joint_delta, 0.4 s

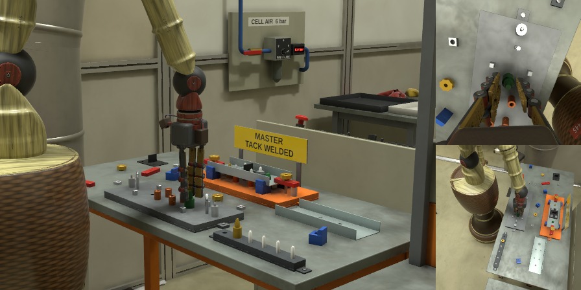R joints 8 9 41 108 1 22 53, 458 -58 60, 0 1 -100, -88 -47 0, 32. Torso joints 287. Base. Camera -264 -1592 530, 45 87 -20, 89 -46 0

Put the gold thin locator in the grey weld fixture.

R588456454503496587416500
